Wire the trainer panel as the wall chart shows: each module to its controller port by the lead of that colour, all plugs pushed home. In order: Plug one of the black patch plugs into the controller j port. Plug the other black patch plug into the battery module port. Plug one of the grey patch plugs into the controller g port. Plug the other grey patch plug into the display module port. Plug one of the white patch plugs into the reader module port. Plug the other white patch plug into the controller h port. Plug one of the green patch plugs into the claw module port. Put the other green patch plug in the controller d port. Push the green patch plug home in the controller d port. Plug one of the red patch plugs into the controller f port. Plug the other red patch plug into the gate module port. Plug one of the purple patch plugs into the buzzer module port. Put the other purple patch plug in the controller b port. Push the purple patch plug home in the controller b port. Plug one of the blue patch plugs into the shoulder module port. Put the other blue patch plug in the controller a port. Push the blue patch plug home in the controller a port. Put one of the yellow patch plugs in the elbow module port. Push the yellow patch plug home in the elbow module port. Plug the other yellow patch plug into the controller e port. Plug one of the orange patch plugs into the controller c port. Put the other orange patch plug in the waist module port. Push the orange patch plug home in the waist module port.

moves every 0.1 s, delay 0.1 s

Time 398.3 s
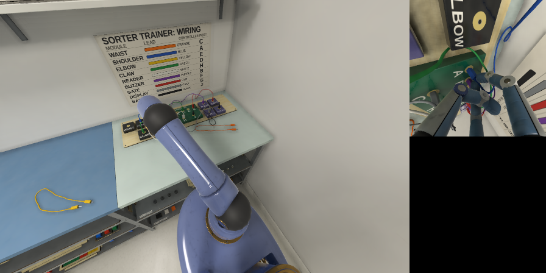C550 R434648427507574567501433574013t500527599i509501642m492499641e469569322

Rt500501500m494504500
Rt500500499i506503499m494504499
Ri509505503m491506503
Ri504504504m495505504
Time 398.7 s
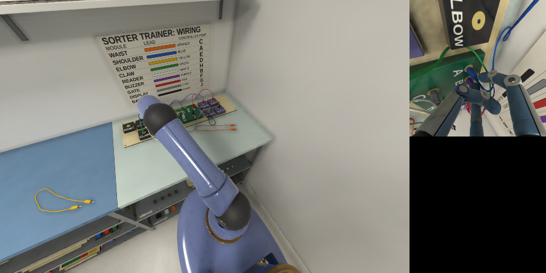C550 R434648427507574567501432574021t500528599i513504641m487503641e469568322

Rt500500501i499503503m500503503
Ri496501502m503502502
Rt500501502i498501502m503501502
Rt500501502m501501502
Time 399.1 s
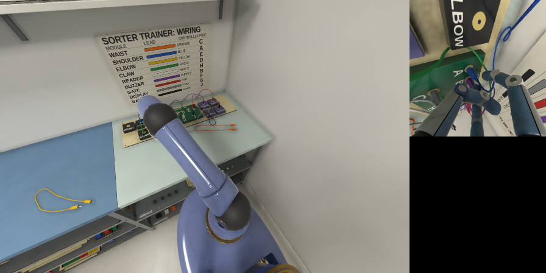C550 R434648427507574567501433574026t500527599i516508644m484507644e469568322

Rt500501502
Rt500501502i500500501
Rt500500501
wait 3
R500501500
hold
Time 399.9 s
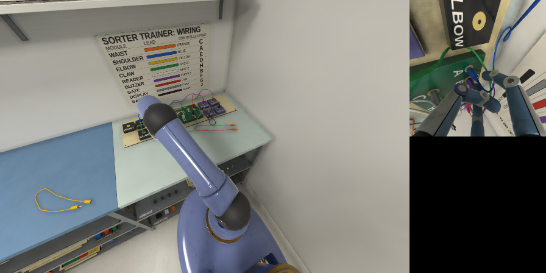C550 R434648427507574567501433574026t500528602i515509647m485508646e469568322

hold
hold
R499490493
R497479484
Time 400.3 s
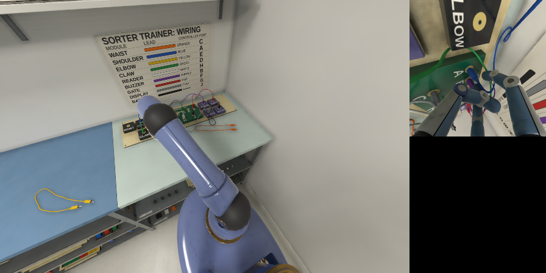C550 R434648426507574567501433574026t500528602i515509647m485508646e469569322

R496469474
R496467469
R497469474
R498475483
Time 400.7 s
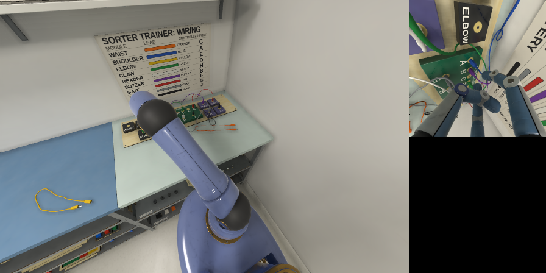C550 R432635416506573568501432573026t500528602i515509647m485508646e471559314

R499486492
R500495497
hold
hold
